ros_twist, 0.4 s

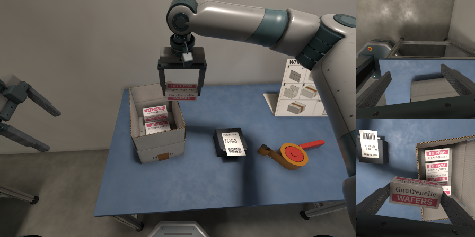R 589 -11 1063, 8 -1 -100, 2 100 -1, 116. L 428 409 1046, 5 -20 -98, 97 22 0, 128. Base. Head 0 50. Camera 132 3 1455, 64 0 -77, 0 -100 0

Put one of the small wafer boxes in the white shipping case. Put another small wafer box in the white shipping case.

right_twist: {linear: {x: 0.041, y: 0.197, z: -0.032}, angular: {x: 0.01, y: 0.00, z: 0.40}}
right_gripper: {position: 0.111}
left_twist: {linear: {x: 0.000, y: 0.000, z: 0.000}, angular: {x: 0.00, y: 0.00, z: 0.00}}
left_gripper: {position: 0.128}
cmd_vel: {linear: {x: 0.000, y: 0.000}, angular: {z: 0.000}}
head: {pan: 0.00, tilt: 0.00}
